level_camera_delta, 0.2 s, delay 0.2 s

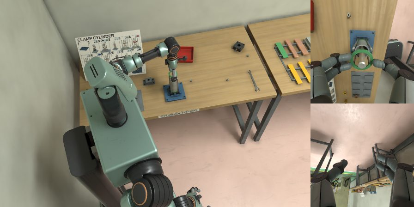R 104 1371 328, 43 85 30, -57 0 82, 70, tips 0 -44 145, 12 43 147, -12 43 147. L -7 1276 1030, 0 100 0, 14 0 -99, 44, tips 0 31 130, 12 -30 131, -12 -30 131. Base. Camera 2317, -7 84 54, 100 9 0

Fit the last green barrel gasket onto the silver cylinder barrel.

R500500500500500500499t500501500i500500500m500500500 L500503499501500501485t500495498i500503500m500503499
